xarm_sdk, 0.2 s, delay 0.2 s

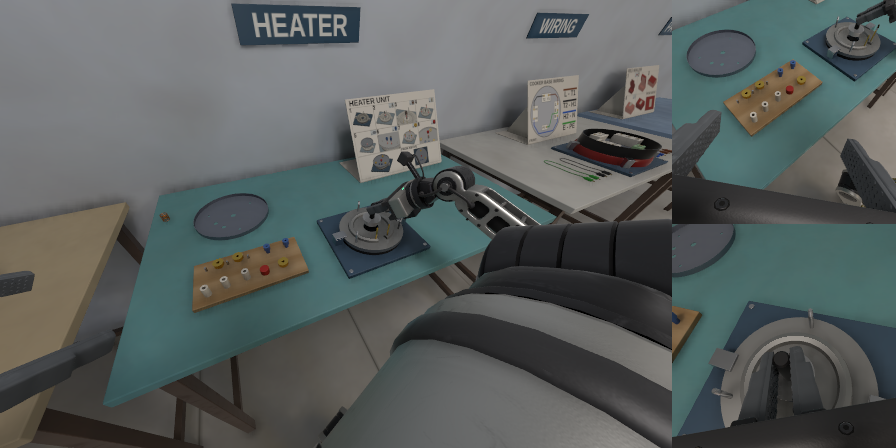R 376 -458 900, 76 12 -64, 15 -99 0, 13. L 356 64 1062, 38 -70 -60, -92 -36 -17, 110. Base. Head -43 41. Camera 101 -58 1262, 54 -52 -66, -69 -73 0
right.set_servo_cartesian([376.0, -458.0, 900.4, -179.7, -50.0, 8.4])
right.set_gripper_position(97)
left.set_servo_cartesian([356.0, 64.4, 1062.2, -164.3, -51.2, -81.1])
left.set_gripper_position(850)
base.move(0.0, 0.0, 0.0)
head.move(-43.5, 41.3)

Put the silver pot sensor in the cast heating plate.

right.set_servo_cartesian([375.1, -458.2, 880.3, -179.8, -50.0, 8.4])
right.set_gripper_position(70)
left.set_servo_cartesian([356.0, 64.5, 1062.2, -164.3, -51.2, -81.1])
base.move(-0.1, 0.0, 0.0)
